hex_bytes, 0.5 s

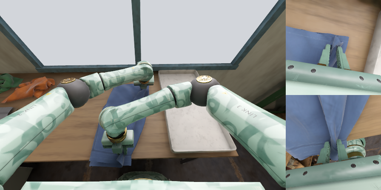R -89 508 89, 1 97 -26, 100 0 3, 19. L 3 505 469, -2 91 41, 100 0 3, 18. Base. Head 0 52. Camera 1321, 0 79 62, 100 0 0

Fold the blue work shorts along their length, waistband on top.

81A8808048067777FEC297E68798187FF8407FEC2E800800800800800
